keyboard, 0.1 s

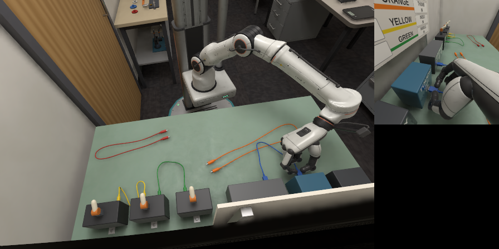R 362 716 237, 4 84 -54, -100 1 -7, 2, tips 28 49 154, 29 81 157, 9 64 89, -15 61 79, -31 60 72. Base. Camera 748, -8 82 56, 100 9 0

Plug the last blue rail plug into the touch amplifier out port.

> s1 x2
